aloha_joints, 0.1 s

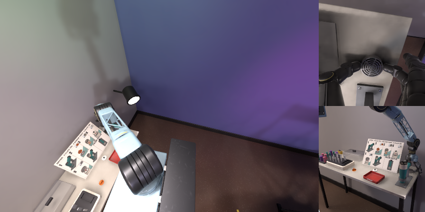R joints 40 98 8 41 -12 42 58, 716 -497 15, 0 0 -100, 0 -100 0, 56, tips 0 -40 166, 30 95 177, 0 39 166, -30 94 176. Torso joints 883. Camera -43 125 1235, 15 -67 -73, -98 -21 0
[0.703, 1.715, 0.142, 0.712, -0.211, 0.728, 1.004, 0.36, 0.000, -0.040, 0.166, 0.030, 0.095, 0.177, 0.000, 0.039, 0.166, -0.030, 0.094, 0.176, 0.883]

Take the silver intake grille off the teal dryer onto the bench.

[0.704, 1.707, 0.141, 0.723, -0.210, 0.725, 1.005, 0.37, 0.000, -0.042, 0.169, 0.030, 0.095, 0.176, 0.000, 0.040, 0.170, -0.030, 0.094, 0.176, 0.883]
